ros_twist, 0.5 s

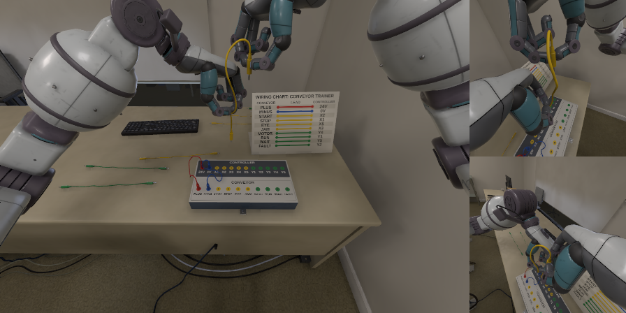R 611 -30 503, -20 30 -93, 76 65 5, 0, tips 24 43 133, 27 69 135, 9 56 78. L 618 9 390, -28 -27 -92, -69 72 0, 0, tips 24 -47 133, 28 -64 135, 9 -55 80. Base. Head 0 45. Camera 225 0 629, 71 0 -71, 0 -100 0

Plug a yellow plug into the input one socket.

right_twist: {linear: {x: 0.000, y: 0.000, z: 0.000}, angular: {x: 0.00, y: 0.00, z: 0.00}}
right_gripper: {position: 0.000}
right_thumb: {thumb_x: 0.000, thumb_y: 0.000, thumb_z: 0.000}
right_index: {index_x: 0.000, index_y: 0.000, index_z: 0.000}
right_middle: {middle_x: 0.000, middle_y: 0.000, middle_z: 0.000}
left_twist: {linear: {x: 0.000, y: 0.000, z: 0.000}, angular: {x: 0.00, y: 0.00, z: 0.00}}
left_gripper: {position: 0.012}
left_thumb: {thumb_x: 0.000, thumb_y: 0.026, thumb_z: 0.002}
left_index: {index_x: -0.004, index_y: -0.034, index_z: 0.003}
left_middle: {middle_x: -0.002, middle_y: 0.001, middle_z: 0.022}
cmd_vel: {linear: {x: 0.000, y: 0.000}, angular: {z: 0.000}}
head: {pan: 0.00, tilt: 0.00}
